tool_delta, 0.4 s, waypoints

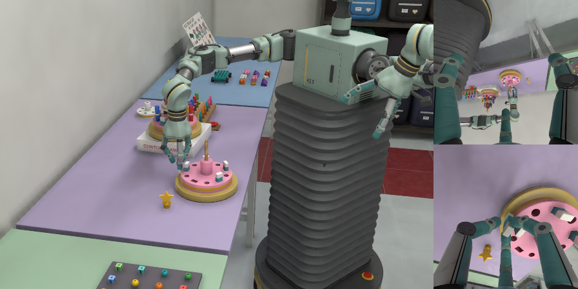R -126 744 1459, -1 100 0, 96 1 -27, 19, tips 0 -18 147, 15 8 146, -15 9 146. L 415 489 1222, -37 91 22, -4 22 -98, 142, tips 0 82 147, 71 -41 147, -71 -41 147. Base. Camera 831, 0 43 90, 100 -1 0

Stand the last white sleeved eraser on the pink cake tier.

R499505461498501500486t500499499i490501496m510499496 L500500500 B500500499
